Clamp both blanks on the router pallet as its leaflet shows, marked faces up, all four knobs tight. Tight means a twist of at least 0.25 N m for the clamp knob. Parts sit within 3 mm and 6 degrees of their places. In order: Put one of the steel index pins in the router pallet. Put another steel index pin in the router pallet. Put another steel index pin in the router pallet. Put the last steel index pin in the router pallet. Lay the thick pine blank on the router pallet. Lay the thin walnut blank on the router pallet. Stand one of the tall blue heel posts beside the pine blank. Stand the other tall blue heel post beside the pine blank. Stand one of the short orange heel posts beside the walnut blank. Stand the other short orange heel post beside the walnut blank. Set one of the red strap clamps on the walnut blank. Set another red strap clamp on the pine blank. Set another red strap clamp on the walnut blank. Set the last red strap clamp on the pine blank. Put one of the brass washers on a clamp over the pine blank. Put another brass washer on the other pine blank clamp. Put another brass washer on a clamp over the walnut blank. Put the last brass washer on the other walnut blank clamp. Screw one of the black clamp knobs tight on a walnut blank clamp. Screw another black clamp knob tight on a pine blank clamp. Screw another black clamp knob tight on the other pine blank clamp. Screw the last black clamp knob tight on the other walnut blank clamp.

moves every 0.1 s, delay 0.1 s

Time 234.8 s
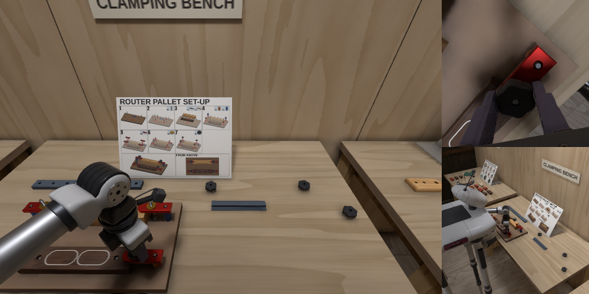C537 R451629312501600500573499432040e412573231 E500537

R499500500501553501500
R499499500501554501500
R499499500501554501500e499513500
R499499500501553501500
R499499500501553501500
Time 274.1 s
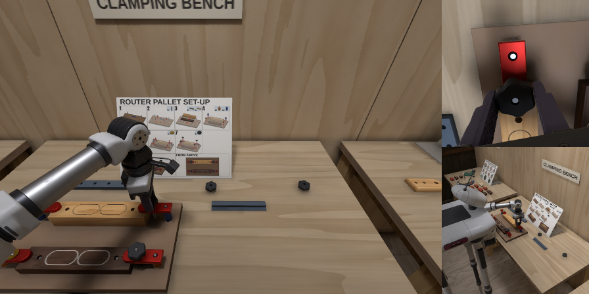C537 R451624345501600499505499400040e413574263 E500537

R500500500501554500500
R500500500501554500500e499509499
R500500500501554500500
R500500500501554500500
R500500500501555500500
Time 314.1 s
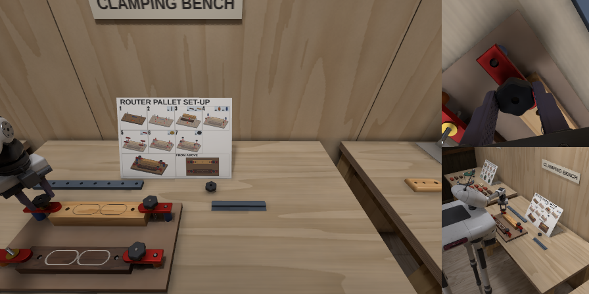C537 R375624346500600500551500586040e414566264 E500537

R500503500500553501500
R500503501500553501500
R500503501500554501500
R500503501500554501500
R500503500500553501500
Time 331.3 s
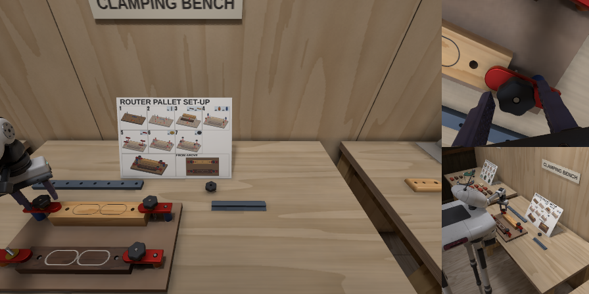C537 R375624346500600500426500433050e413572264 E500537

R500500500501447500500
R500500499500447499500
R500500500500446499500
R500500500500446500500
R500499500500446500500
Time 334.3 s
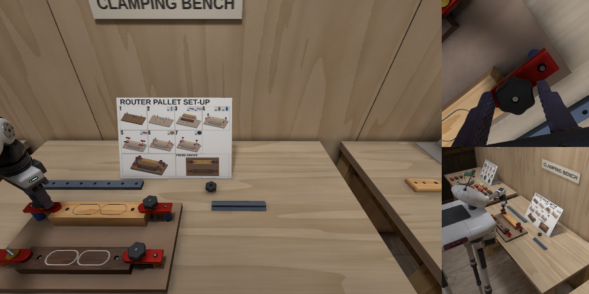C537 R375624346500600500410500543050e415563264 E500537

hold
R500500500500500500460
R500500500500500500490
R500500500500504500490
R500500500500523500490
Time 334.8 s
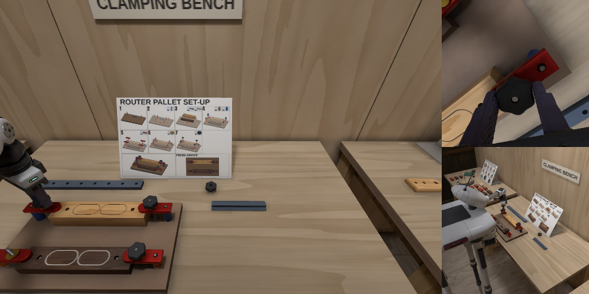C537 R375624346500600500410500543040e415563264 E500537

R500500500500542500500
R500500500500551500500
R500500500500553500500
R500500500499554501500
R499500500499554501500
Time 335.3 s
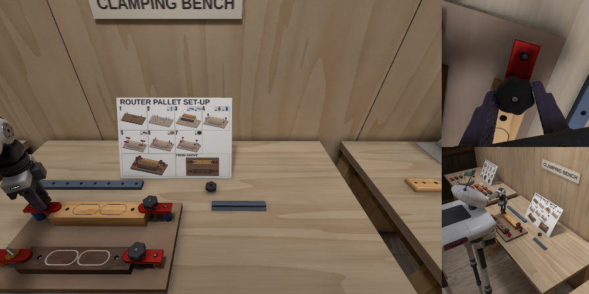C537 R375624346500600500461500592040e414565263 E500537

R499500500500554500500
R499500501500554500500
R499500501500554501500
R500500501500554501500
R500500501500553501500
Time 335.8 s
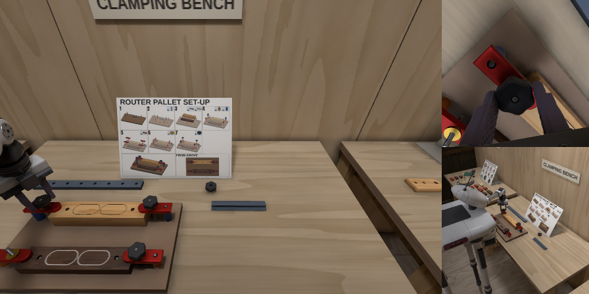C537 R375625345501600500557499582040e414568263 E500537

R500500501500554501500
R500500501500554501500
R500500501500554501500
R500500501500554502500
R500500502500554502500
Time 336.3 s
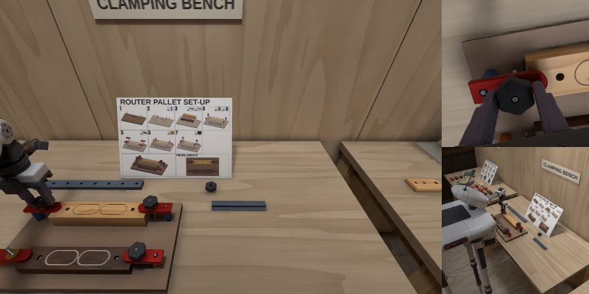C537 R375625345501600500600499496040e414569263 E500537

R500500501500554501500
R501500501501554501500
R501500501501554501500
R501500501500554501500
R501499501500553501500
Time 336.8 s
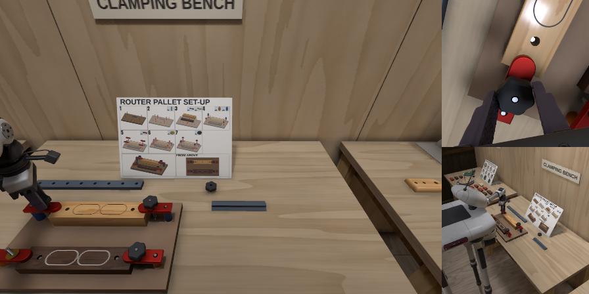C537 R375625345501600499550499413040e413571264 E500537

R501499501501554500500
R501499501501554500500
R501499500500554500500
R502499500500554500500
R501499500500550500500
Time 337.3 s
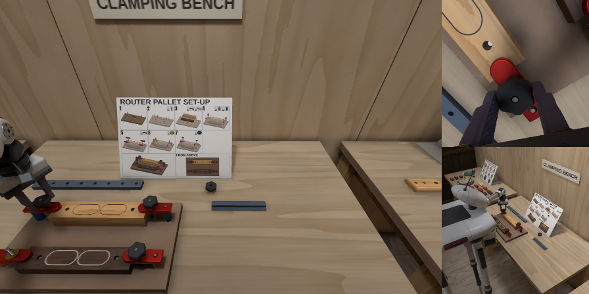C537 R375625346500600500453500412040e413572264 E500537

R501499500500531500500
R501499500500511500500
hold
hold
R501499499500500500514
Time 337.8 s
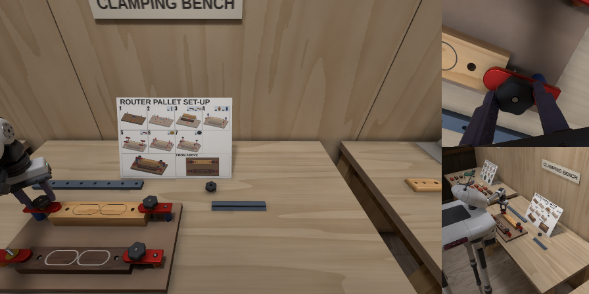C537 R375625346500600500417500444040e413572264 E500537

R501499499500500500510
hold
hold
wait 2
R500501500500496500500
R500500500500477500500
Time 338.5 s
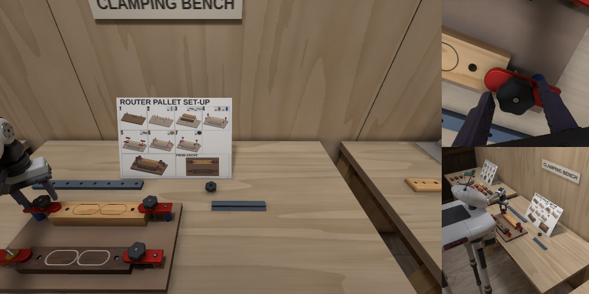C537 R375624346500600500417500443050e413572264 E500537

R500500500500457500500
R500500501501448500500
R500500501501447500500
R500500500500447499500
R500500500500446499500
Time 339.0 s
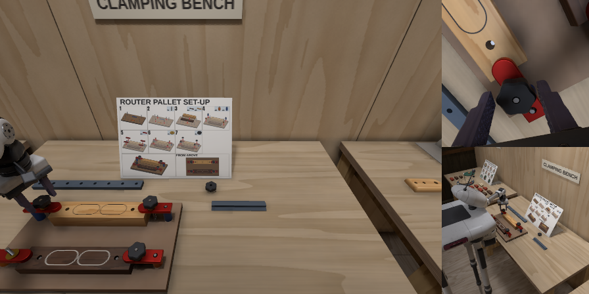C537 R375624346500600500476500403050e413571263 E500537

R500500500500446500500
R500500499500446500500
R500500500501447500500
R500500500501447500500
R500500500500446499500e500502501
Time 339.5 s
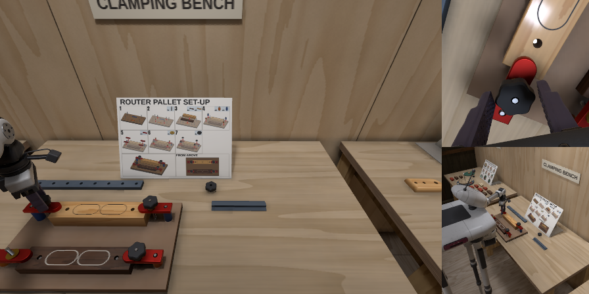C537 R375625346500600500569500428050e413570263 E500537

R500500500500446499500
R500500500500447500500
R500499500500447500500
R500500500500446500500
R500500500500446500500
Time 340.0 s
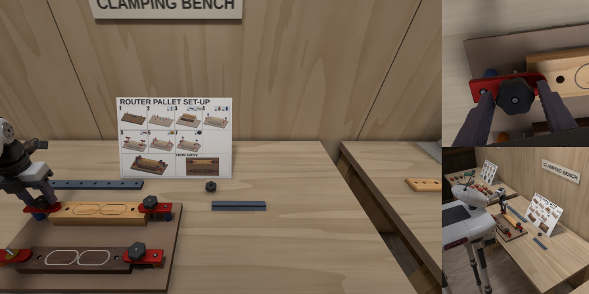C537 R375624346500600500598500520050e413569264 E500537

R500500500501446500500
R500500500501446500500
R500500500500447500500
R500500500500447499500
R500500500500446499500
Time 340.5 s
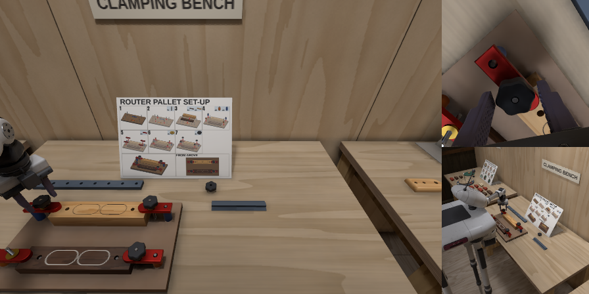C537 R375624346500600500535500594050e414567263 E500537

R500500500500446500500
R500500500500447500500
R500499500500447500500
R500499500500446500500
R500500500500450500500
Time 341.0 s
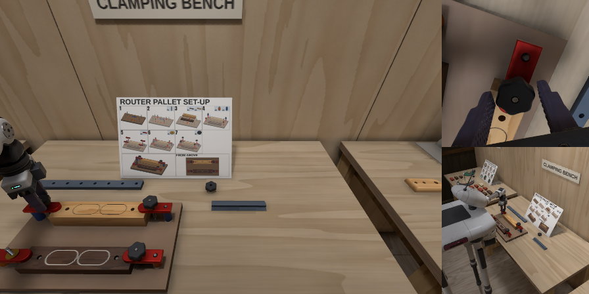C537 R375624346500600500440500580050e414565264 E500537

R500500500501469500500
R500500500500489500500
R500500500500498500500
hold
hold
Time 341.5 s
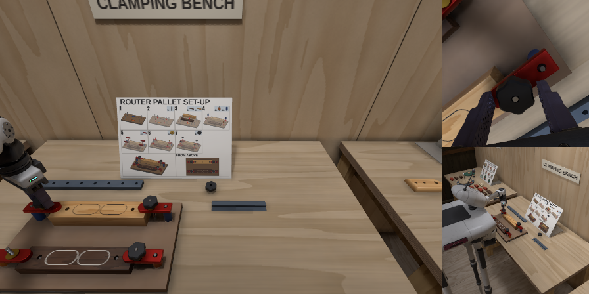C537 R375624346500600500410500543050e415564264 E500537

R500500500500500500460
R500500500500500500460
R500500500500500500460
R500500500500500500460
R500500500500500500490
R500500500500500500490
R500500500500504500490
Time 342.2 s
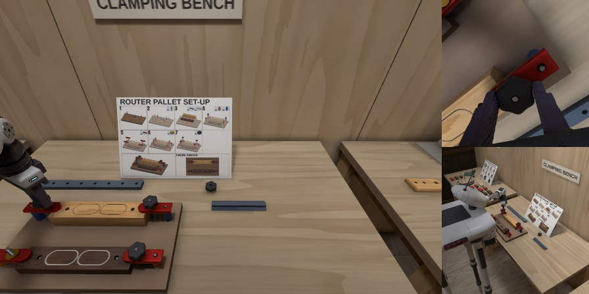C537 R375624346500600500410500543040e415564264 E500537

R500500500500522500500
R500500500500540500500
R500500500500549500500
R500500500499551500500
R500500500499551501500
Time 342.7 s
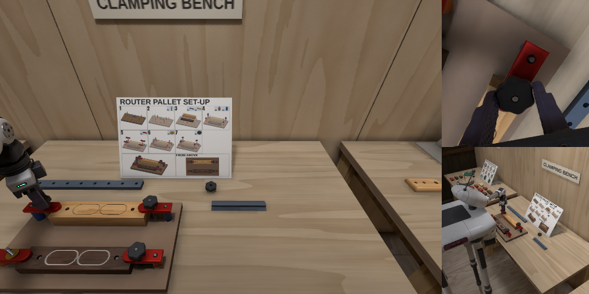C537 R375624346500600500441500581040e414565264 E500537

R500500500500551501500
R499500500500551500500
R499500500500551500500
R499500501500551501500
R499500501500551501500
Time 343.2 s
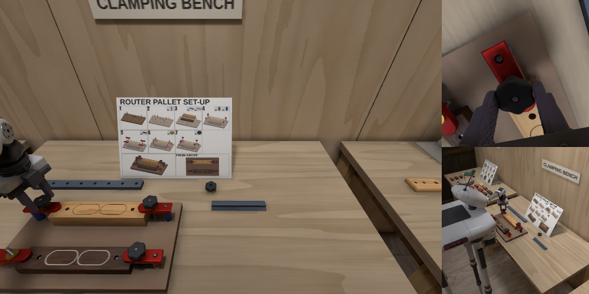C537 R375624345501600500532500595040e414567263 E500537

R500500501500551501500
R500500501500551501500
R500500501500551501500
R500500501500551501500
R500500501500551501500
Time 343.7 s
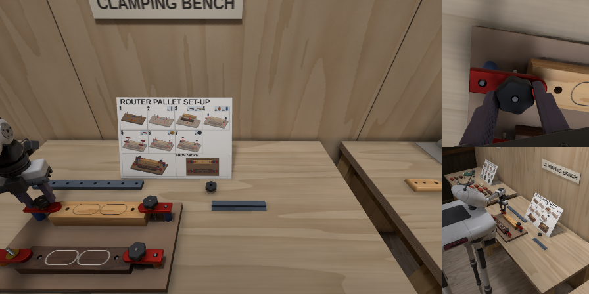C537 R375624345501600500596499528040e414569263 E500537

R500500501500551501500
R500500502501552502500
R501500501501552502500
R501500501501551501500
R501500501500551501500
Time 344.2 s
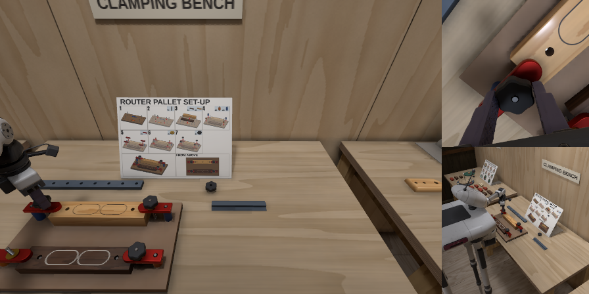C537 R375624345501600500578499438040e413570264 E500537

R501500501500551501500
R501500501500551500500
R501500501500547500500
R501500501500542500500
R502500500500535500500
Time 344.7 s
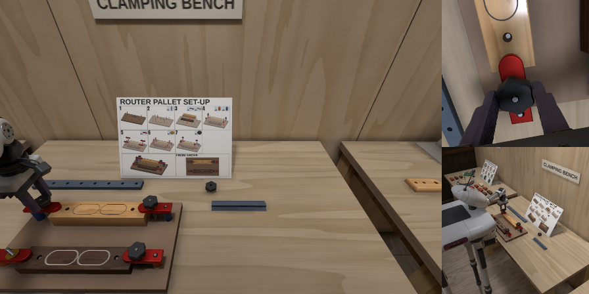C537 R375624346500600499498499400040e413571264 E500537

R502500500500529500500
R501500500500523500500
R500500501500518500500
R500500501500514500500
R500500501500510500500
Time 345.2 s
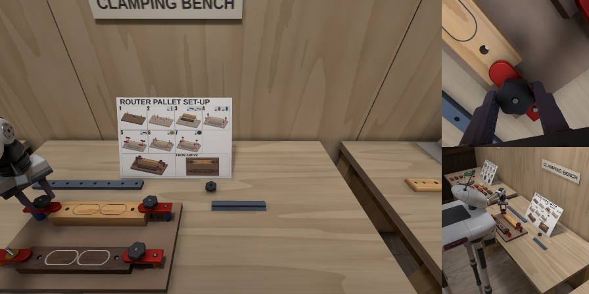C537 R375624346500600500450500414039e413572264 E500537

R500500500500506500500
hold
hold
R500500501500502500521
hold
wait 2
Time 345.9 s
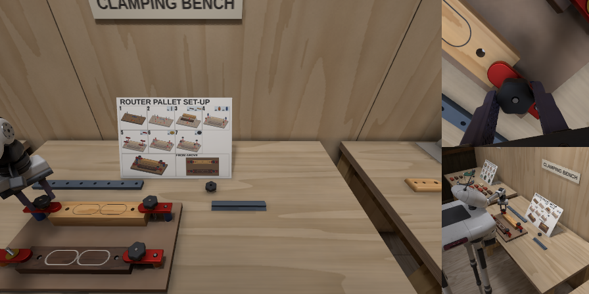C537 R375624346500600500445500417039e413572264 E500537

R500500499
hold
hold
hold
R500488500
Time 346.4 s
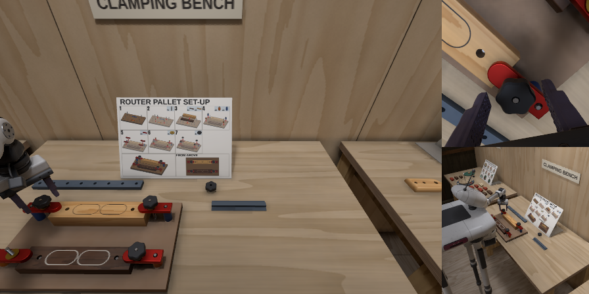C537 R375624346500600500444500417060e413572264 E500537

R503476501
R518472505
R534475510500498500500
R545484514500493500500
R551495515500489500500
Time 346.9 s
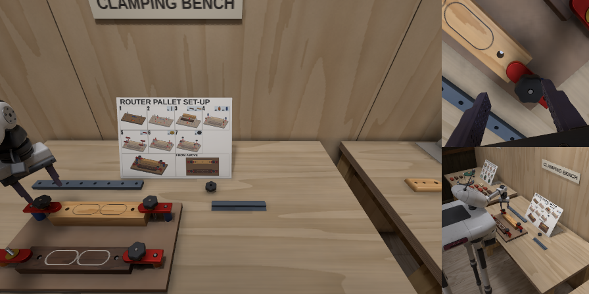C537 R383614348500600500444500417060e414566264 E500537

R553503515500486500500
R554504516500484499500
R555505516501484499500
R554505516501484499500
R554505516500483499500
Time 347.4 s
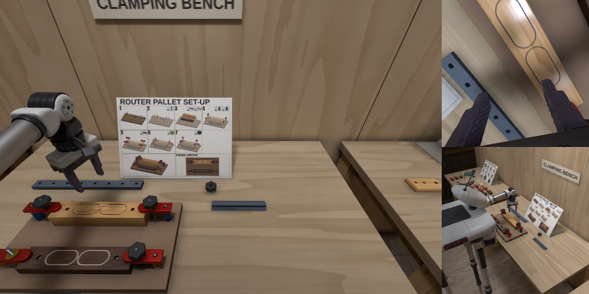C537 R411614356500600500468500405060e415564266 E500537

R554505516500483499500
R554506516500483499500
R554505515500483500500
R554505516500483500500
R554505516500484499500
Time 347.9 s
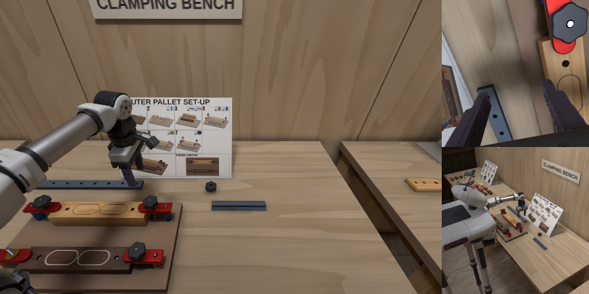C537 R441617365500600500499500400060e419562276 E500537

R554506516500484499500
R553508515500483499500
R553511515501483500500
R552514515501484500500
R550517515500487499500
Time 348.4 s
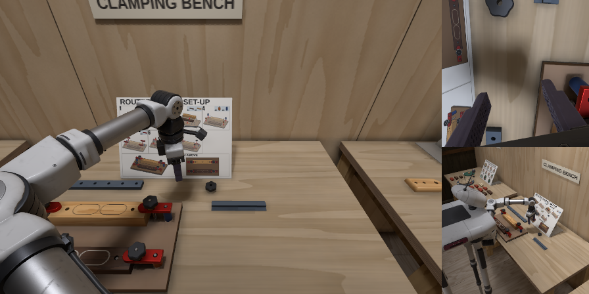C537 R470621373500600500530500405060e428561293 E500537

R546519514500490499500
R536516510500494500500
R525512507501497500500
R513507504
hold
